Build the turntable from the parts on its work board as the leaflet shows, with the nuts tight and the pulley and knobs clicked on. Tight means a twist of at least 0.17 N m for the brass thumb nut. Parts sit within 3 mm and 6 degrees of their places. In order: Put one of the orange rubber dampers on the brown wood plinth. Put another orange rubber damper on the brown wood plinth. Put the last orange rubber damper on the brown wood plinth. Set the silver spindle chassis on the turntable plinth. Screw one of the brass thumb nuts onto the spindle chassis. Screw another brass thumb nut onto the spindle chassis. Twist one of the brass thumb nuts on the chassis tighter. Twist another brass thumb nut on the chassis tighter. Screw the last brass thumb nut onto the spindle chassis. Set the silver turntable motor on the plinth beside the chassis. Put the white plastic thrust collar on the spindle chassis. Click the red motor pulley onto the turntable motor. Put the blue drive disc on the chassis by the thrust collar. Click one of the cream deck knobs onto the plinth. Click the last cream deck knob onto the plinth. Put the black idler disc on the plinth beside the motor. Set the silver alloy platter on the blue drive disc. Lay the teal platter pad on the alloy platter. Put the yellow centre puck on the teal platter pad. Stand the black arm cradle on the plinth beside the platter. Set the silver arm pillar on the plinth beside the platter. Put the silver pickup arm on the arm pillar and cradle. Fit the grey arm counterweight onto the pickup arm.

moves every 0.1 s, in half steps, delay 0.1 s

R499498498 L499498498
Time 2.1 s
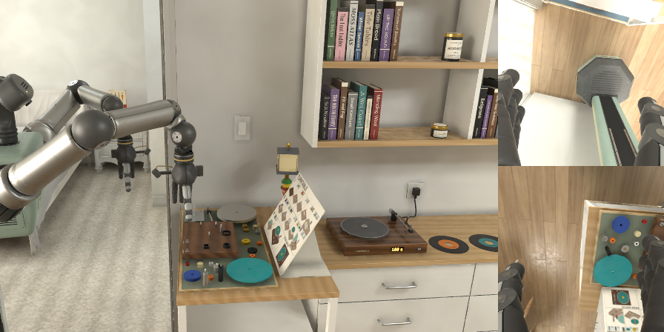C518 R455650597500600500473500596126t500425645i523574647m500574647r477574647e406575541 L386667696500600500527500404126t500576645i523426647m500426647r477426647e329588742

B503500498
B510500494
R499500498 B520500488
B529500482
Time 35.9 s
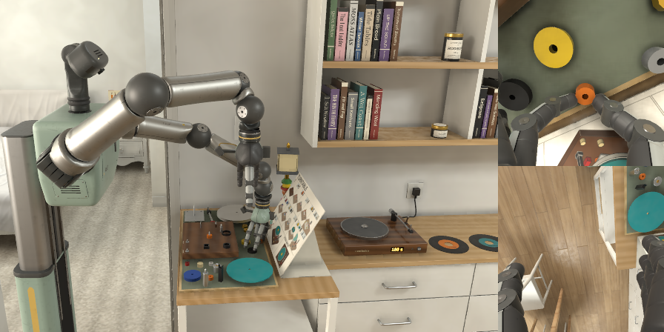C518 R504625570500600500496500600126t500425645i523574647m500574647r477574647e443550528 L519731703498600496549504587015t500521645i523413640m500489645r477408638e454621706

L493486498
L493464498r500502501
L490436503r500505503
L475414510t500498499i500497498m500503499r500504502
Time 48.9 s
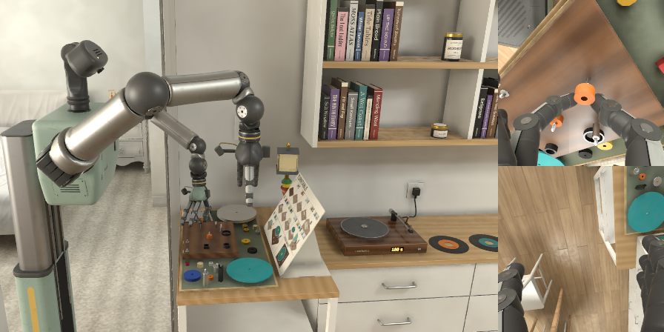C518 R504625570500600500496500600126t500425645i523574647m500574647r477574647e443549528 L455717719507598482560511579012t500519645i523410639m500489646r477408638e394606759

L498498497498500494500t500498500i500498499m500503499
L495498497490500485500i500497498m500502499r500497498
L494500499488500482500t500499500i500496498r500498498
L496500501i500496497m500501500r500498498
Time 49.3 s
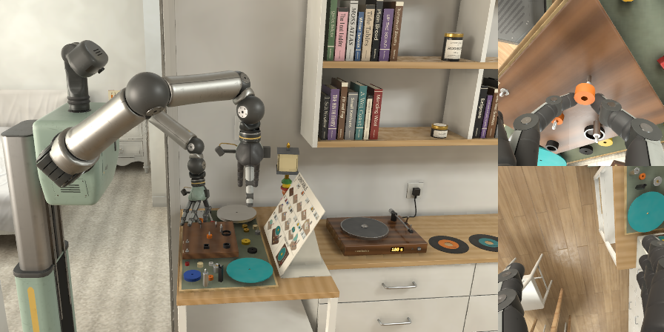C518 R504625570500600500496500600126t500425645i523574647m500574647r477574647e443549528 L455717719511597479561510579012t500519645i523408637m500489646r477405636e390606760

L499500498i500496497
L500502497r500497498
Li500497498r500497498
L499500498i500497498m500501500
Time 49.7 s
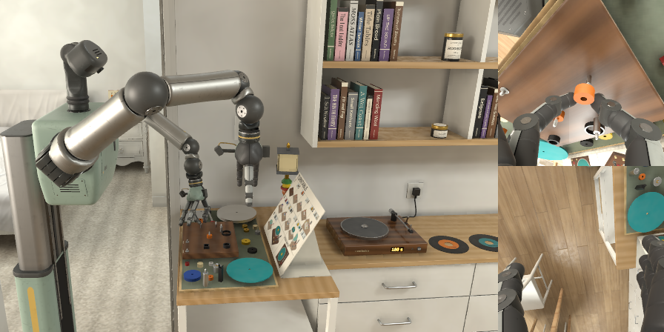C518 R504625570500600500497500600126t500425645i523574647m500574647r477574647e443550528 L455718719516596476562510578013t500519645i523403634m500488647r477403634e387606760

L497500500r500499499
L497502500i500498498r500498498
L496502498
Lr500499499
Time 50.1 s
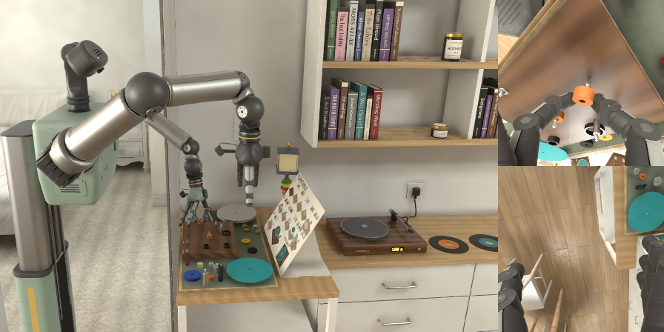C518 R504625570500600500496500600126t500425645i523574647m500574647r477574647e443549528 L455718719516596476562510578013t500519645i523400632m500488647r477401632e387606760

Lm500501499
L499498498
hold
Li500496497
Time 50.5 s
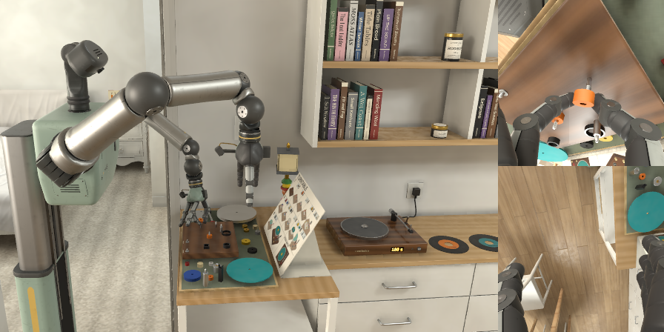C518 R504625570500600500496500600126t500425645i523574647m500574647r477574647e443549528 L455719719516596476562510578013t500519645i523402633m500488647r477400631e387606760

hold
L497496500
L497492500
hold
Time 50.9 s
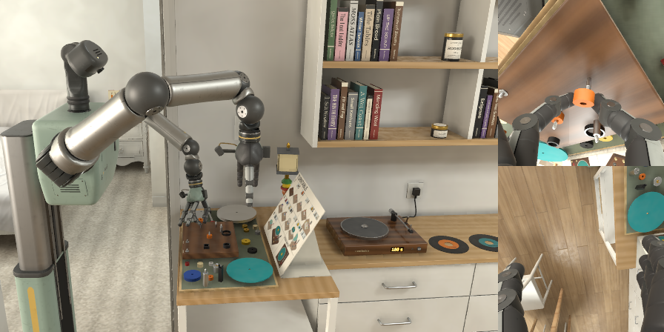C518 R504625570500600500496500600126t500425645i523574647m500574647r477574647e443549528 L455719719516596476562510578013t500519645i523399631m500488646r477400631e387606760

hold
hold
L499496498495500491500
L499494498489500483500
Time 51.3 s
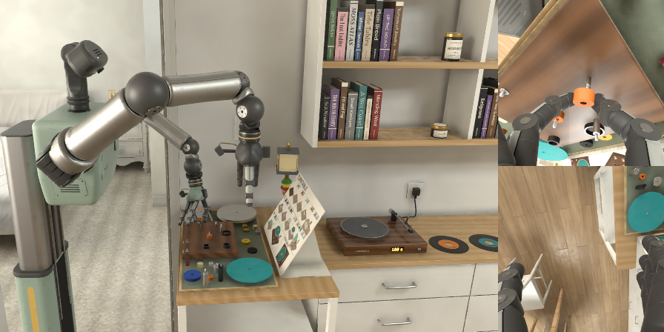C518 R504625570500600500496500600126t500425645i523574647m500574647r477574647e443549528 L455718719516596476562510578013t500519645i523399630m500488646r477400631e386606761

L496494501487500480500
L498496501487500480500
L498496501487500480500
L500496500488500482500
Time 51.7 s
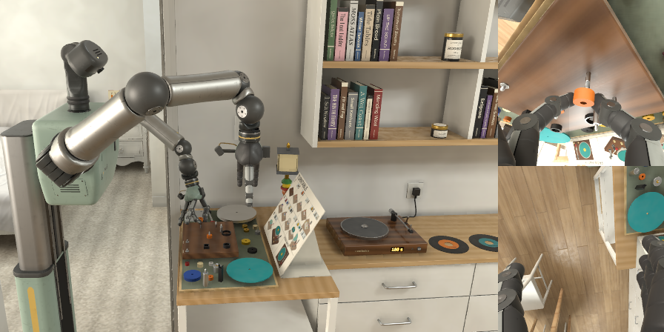C518 R504625570500600500496500600126t500425645i523574647m500574647r477574647e443549528 L455717720528590467563508577013t500519645i523399630m500488646r477400631e378606761

L499498498494500489500
L499498498499500496500
L499498498
hold
